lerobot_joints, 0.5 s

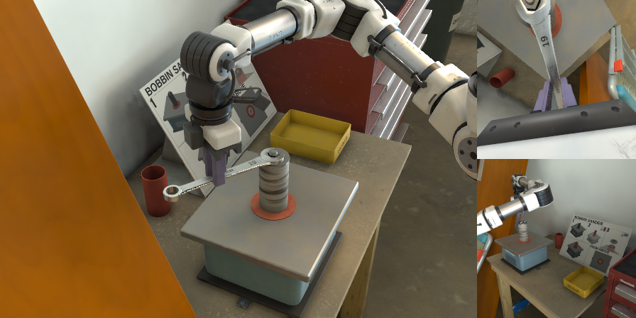R joints 30 108 -79 107 -70 95 21, 651 209 282, 0 0 -100, -85 52 0, 19. Torso joints 604. Base. Camera 250 823 877, 40 -69 -61, -88 -48 -3
{"j1.pos": 29.6, "j2.pos": 108.3, "j3.pos": -79.1, "j4.pos": 106.6, "j5.pos": -69.6, "j6.pos": 94.5, "j7.pos": 21.2, "grip.pos": 17, "t1.pos": 604.2, "forward.pos": 0.0, "left.pos": 0.0, "turn_left.pos": 0.0}

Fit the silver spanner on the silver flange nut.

{"j1.pos": 29.5, "j2.pos": 108.1, "j3.pos": -78.6, "j4.pos": 107.7, "j5.pos": -69.2, "j6.pos": 94.9, "j7.pos": 19.4, "grip.pos": 0, "t1.pos": 604.3, "forward.pos": 0.0, "left.pos": 0.1, "turn_left.pos": 0.0}
